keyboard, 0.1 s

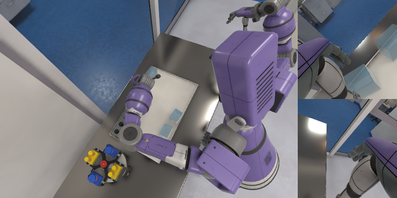R 410 747 748, 0 100 0, -56 0 83, 96, tips 15 -12 123, 21 106 124, 4 106 125, -12 107 122. L -150 929 507, 0 100 0, 66 0 -76, 66, tips 15 -6 125, 24 -87 126, 7 -87 126, -10 -40 66. Base. Camera 1030, -10 91 41, 99 11 0

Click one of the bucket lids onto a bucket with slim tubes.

L> f10
